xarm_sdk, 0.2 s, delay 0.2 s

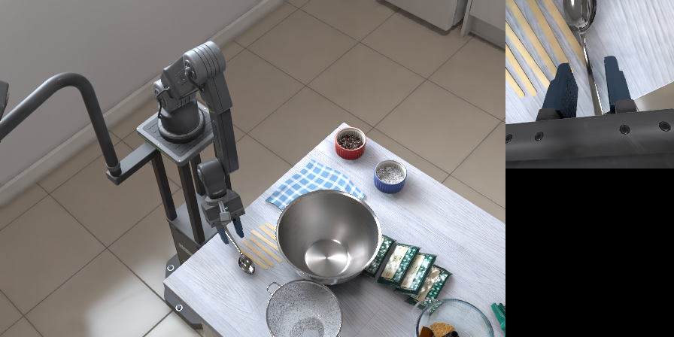R 316 -128 47, 51 -19 -84, -35 -94 0, 32. Camera 1094 -723 1555, -46 41 -79, 72 69 -6
arm.set_servo_cartesian([316.0, -127.6, 47.2, -179.8, -33.0, -20.6])
arm.set_gripper_position(289)

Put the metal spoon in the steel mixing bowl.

arm.set_servo_cartesian([316.1, -126.4, 21.9, -179.8, -33.0, -20.7])
arm.set_gripper_position(253)
